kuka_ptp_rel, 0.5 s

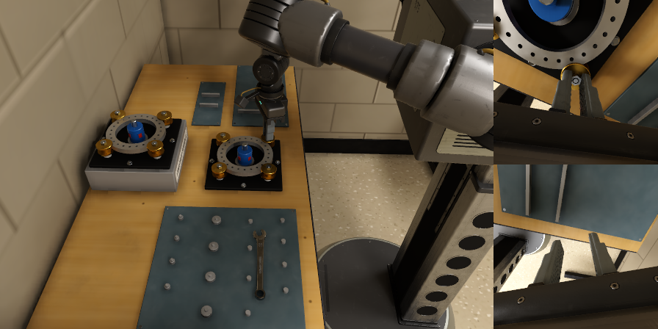R joints 118 59 -121 127 -76 7 -54, 409 -383 160, 0 1 -100, 50 -87 0, 36. L joints 101 -20 -121 88 -56 12 -140, 420 -98 54, 0 0 -100, 37 -93 0, 12. Torso joints 728. Base. Camera 399 752 727, 7 -73 -68, -100 -10 0

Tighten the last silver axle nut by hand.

L: PTP_REL {A1 0.00, A2 0.02, A3 -0.03, A4 -0.03, A5 0.04, A6 0.08, A7 -0.16}
L: GRIP(27.1)
